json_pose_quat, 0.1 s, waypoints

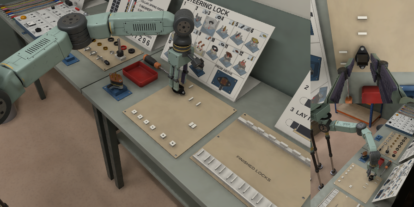R 822 -210 49, 0 0 -100, -99 12 0, 42. Base. Camera 154 -678 682, 55 49 -68, 66 -75 0
{"arm": {"position": [0.822, -0.210, 0.049], "rotation": [0.001, 0.665, -0.747, -0.002], "gripper": 0.042}, "base": [0.000, 0.000, 0.000]}

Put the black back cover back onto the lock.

{"arm": {"position": [0.822, -0.210, 0.037], "rotation": [0.001, 0.668, -0.744, 0.001]}}
